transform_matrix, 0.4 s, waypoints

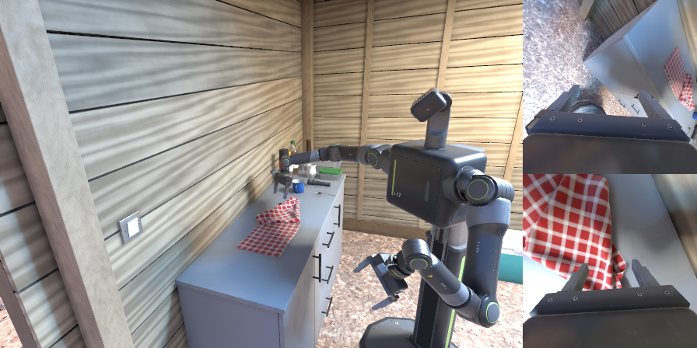R 371 -744 102, 24 -2 -97, 29 -95 9, 80. L 496 176 160, 33 -49 -81, -9 -87 49, 110. Camera 1047 769 830, -33 -88 -34, -93 37 -6
right matrix: 0.928 0.290 0.235 0.371 0.302 -0.953 -0.016 -0.744 0.220 0.086 -0.972 0.102; gripper: 0.080
left matrix: 0.940 -0.087 0.329 0.496 0.092 -0.865 -0.493 0.176 0.327 0.494 -0.806 0.160; gripper: 0.110

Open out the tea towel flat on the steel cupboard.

right matrix: 0.963 -0.164 0.215 0.520 -0.160 -0.986 -0.037 -0.677 0.218 0.001 -0.976 0.082
left matrix: 0.940 -0.087 0.329 0.496 0.093 -0.865 -0.494 0.177 0.327 0.495 -0.805 0.159
